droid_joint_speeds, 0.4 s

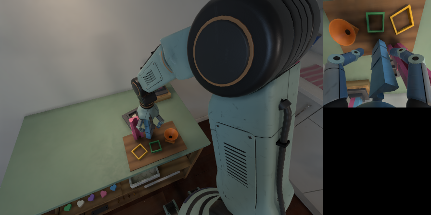R joints -13 15 116 -2 42 -39, 402 97 112, 0 0 -100, 59 81 0, 69, tips 0 -43 147, 37 21 147, -37 21 147. Torso joints 280. Base. Camera 44 181 667, 60 -25 -76, -38 -92 0

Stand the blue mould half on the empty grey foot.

[0.00, 0.00, 0.00, 0.00, 0.00, 0.00, 0.60, 0.000, 0.018, 0.000, -0.015, -0.011, 0.000, 0.015, -0.009, 0.000, 0.000, 0.000, 0.000, 0.000]
